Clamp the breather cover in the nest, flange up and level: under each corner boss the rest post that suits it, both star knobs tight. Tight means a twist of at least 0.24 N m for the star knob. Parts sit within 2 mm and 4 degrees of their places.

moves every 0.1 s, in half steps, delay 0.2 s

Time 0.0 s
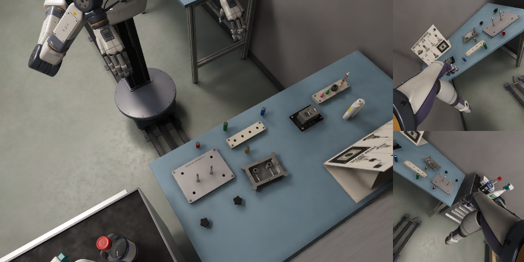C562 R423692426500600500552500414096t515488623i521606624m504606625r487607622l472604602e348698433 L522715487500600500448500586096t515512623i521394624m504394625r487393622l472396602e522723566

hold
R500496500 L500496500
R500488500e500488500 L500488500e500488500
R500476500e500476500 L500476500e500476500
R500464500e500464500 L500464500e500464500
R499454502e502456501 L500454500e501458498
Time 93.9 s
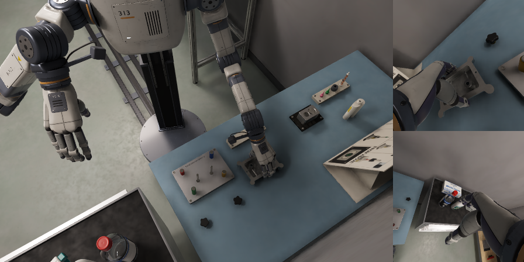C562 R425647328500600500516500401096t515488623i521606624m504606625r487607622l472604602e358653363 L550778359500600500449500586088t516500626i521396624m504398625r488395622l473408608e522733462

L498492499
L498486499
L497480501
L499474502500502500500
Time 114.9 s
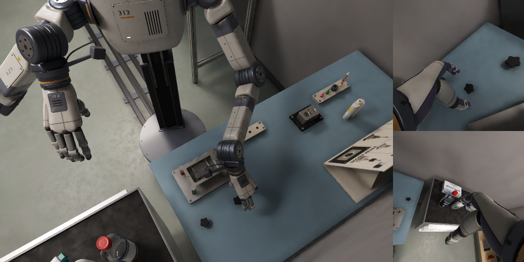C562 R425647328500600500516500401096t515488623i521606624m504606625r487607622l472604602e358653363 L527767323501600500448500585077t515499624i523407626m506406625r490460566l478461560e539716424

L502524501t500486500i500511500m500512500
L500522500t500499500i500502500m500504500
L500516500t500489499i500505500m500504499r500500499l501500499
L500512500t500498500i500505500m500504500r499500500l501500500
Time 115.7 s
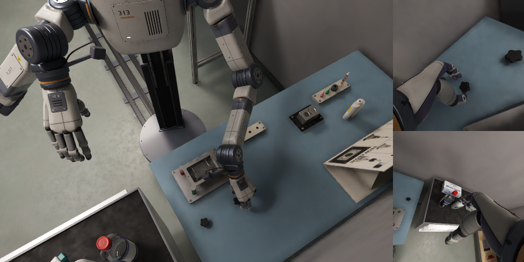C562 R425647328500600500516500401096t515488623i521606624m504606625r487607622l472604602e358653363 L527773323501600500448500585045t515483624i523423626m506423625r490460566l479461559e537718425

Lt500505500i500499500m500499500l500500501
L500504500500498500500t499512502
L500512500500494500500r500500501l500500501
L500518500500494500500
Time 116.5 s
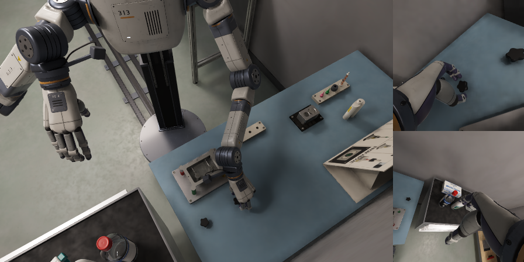C562 R425647328500600500516500401096t515488623i521606624m504606625r487607622l472604602e358653363 L527777323501600500445500584043t515482624i523424625m506424625r490460566l479461560e535719424

L500508500t501491499i500503500m500503500r500500498l500500498
L498504499t500497500i500501500m500501500r499500500l501500500
Lt500502500
Lr500500501l500500501
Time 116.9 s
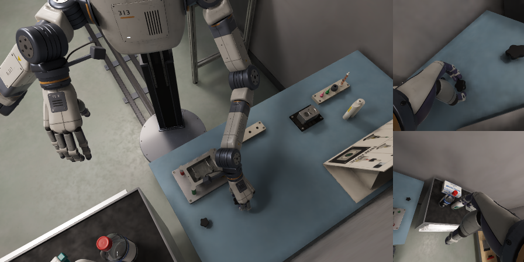C562 R425647328500600500516500401096t515488623i521606624m504606625r487607622l472604602e358653363 L527779323501600500445500584035t515476624i523427625m506426625r490460565l479461559e534719424

Lt500501500
Lt500493499i500502500m500502500r500500499l500500499
Lt500498500m500503500r500499500l501500500
Lt501493499i500504500m500503500r500500499l500500499
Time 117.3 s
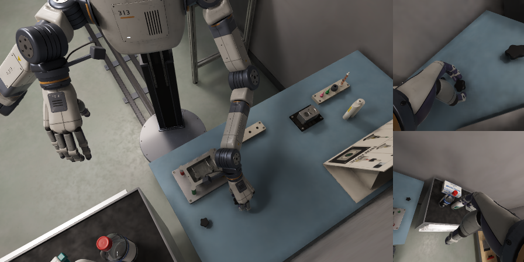C562 R425647328500600500516500401096t515488623i521606624m504606625r487607622l472604602e358653363 L527780323501600500445500584037t515478624i523427625m506426625r490460566l478461560e534719424

Lt500500501m500503500r500500501l500500501
Lt500498500i500501500m500501500r499500500l500499500
Lt501490498i500505499m500505499r500500498l500499498
Lt502481495i499510498m500509498r500500497l501500497
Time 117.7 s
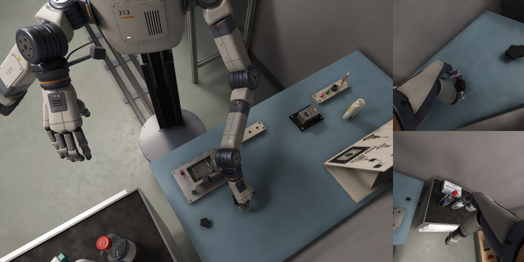C562 R425647328500600500516500401096t515488623i521606624m504606625r487607622l472604602e358653363 L527779323501600500445501584030t515474624i523430625m506430625r490460566l479461560e534719424

Lt502481494m500510497l501500497
Li499510498r500500497l501499498
Lt501481494i499511497m500511496r500500497l501500498
Ll500500498
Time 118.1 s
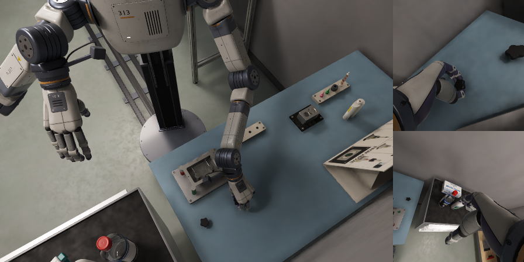C562 R425647328500600500516500401096t515488623i521606624m504606625r487607622l472604602e358653363 L527779323501600500445500584025t516471623i524431625m506431625r490460563l479460556e534719424

Lt501481494r500500497l500500498
Ll500500498
hold
Lr500499498l500499498
hold
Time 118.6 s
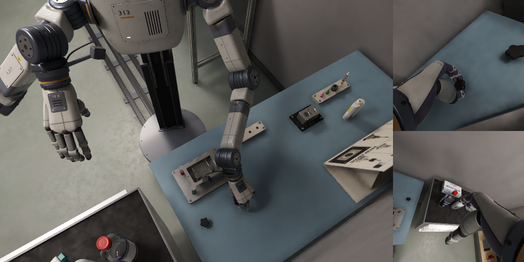C562 R425647328500600500516500401096t515488623i521606624m504606625r487607622l472604602e358653363 L527779323501600500445500584025t515471624i524432625m506431625r490460558l479459552e534719424

hold
L500488500r500499499l500499499e510494498
L500474500
L501458498
L502450501r499499499
L502444501
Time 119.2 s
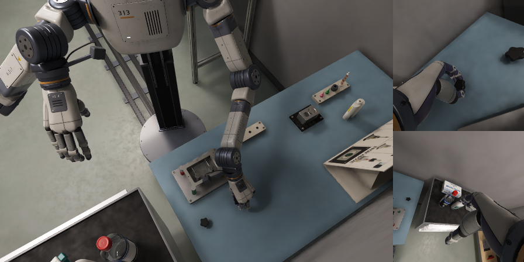C562 R425647328500600500516500401096t515488623i521606624m504606625r487607622l472604602e358653363 L527776323501600500445501584025t515471624i524432625m506431625r490458557l478458551e536718424

L500444500
L500444500
L500444500
L497446503500498500500
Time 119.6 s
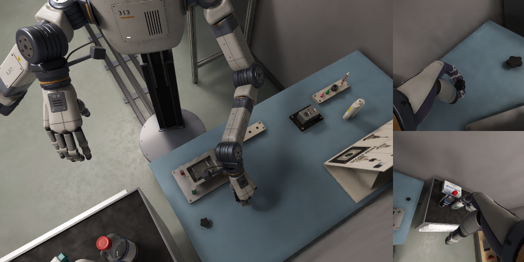C562 R425647328500600500516500401096t515488623i521606624m504606625r487607622l472604602e358653363 L527764323501600500445501584025t515471624i524432625m506431625r490458556l478458551e539716424

L492450507500494500500
L482464520502488501500
L470478532500480500500e491508505
L465492539500476500500
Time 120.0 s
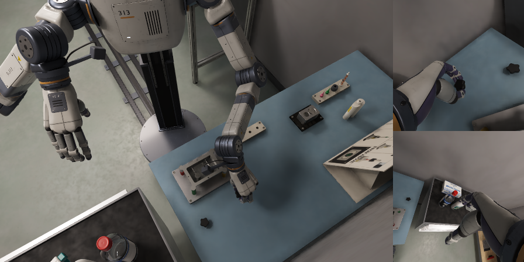C562 R425647328500600500516500401096t515488623i521606624m504606625r487607622l472604602e358653363 L526753324501600499443501582025t515471624i524432625m506431625r490458556l478458551e540715423

L464498541500476500500
L464500541502476501500
L462500540503476499500
L462500540501476498500
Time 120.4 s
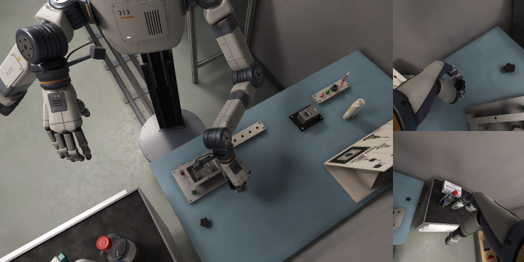C562 R425647328500600500516500401096t515488623i521606624m504606625r487607622l472604602e358653363 L519752332500600499430501571025t515471624i524432625m506431625r490458556l478458551e536719425

L461500542500476500500
L464500541500476500500
L464500541502476501500t503480494r500499499
L464500541502476501500
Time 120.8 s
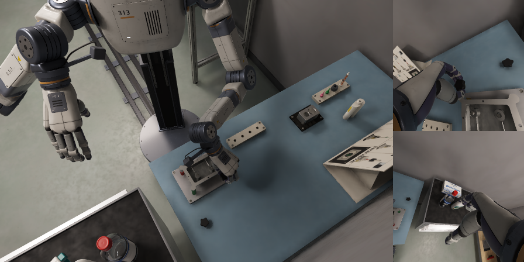C562 R425647328500600500516500401096t515488623i521606624m504606625r487607622l472604602e358653363 L511751341501600499418501558025t515471624i524432625m506431625r490458556l478458551e529723427

L464502541500476500500e472514505
L470508532500480500500
L478514523503486499500
L488518512503492499500
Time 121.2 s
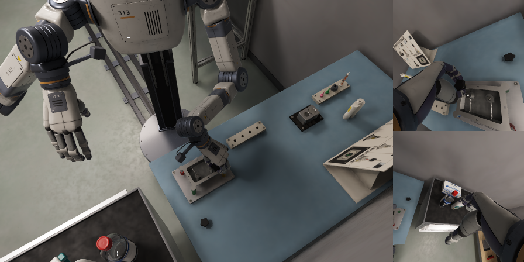C562 R425647328500600500516500401096t515488623i521606624m504606625r487607622l472604602e358653363 L503752349500600499410501543024t516471624i524432625m506432625r490457556l478458551e523726429

L497518503
L500510500
hold
L500500500
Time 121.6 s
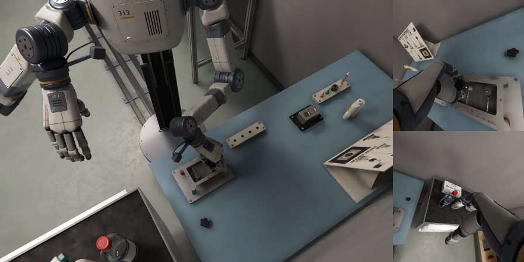C562 R425647328500600500516500401096t515488623i521606624m504606625r487607622l472604602e358653363 L501755351501600500408501538024t516471624i524432625m506432625r490457556l478458551e521727430

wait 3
L503502499
L503504499
L502506501
L500506500
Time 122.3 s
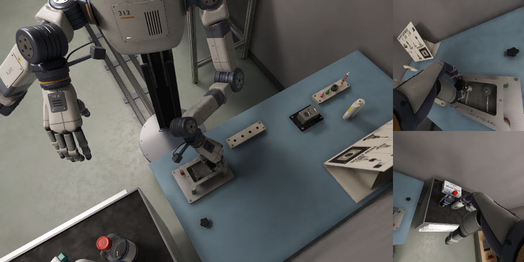C562 R425647328500600500516500401096t515488623i521606624m504606625r487607622l472604602e358653363 L502756351501600500408501538024t516471624i524432625m506432625r490457556l478458551e521727430

L500504500
L500504500
hold
L500502500
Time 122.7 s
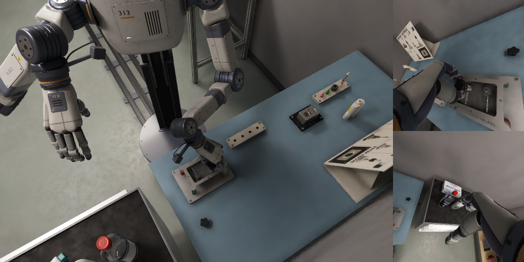C562 R425647328500600500516500401096t515488623i521606624m504606625r487607622l472604602e358653363 L502757351501600500408501538024t516471624i524432625m506432625r490457556l478458551e521727430

hold
hold
Lt501480494
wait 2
L500502500
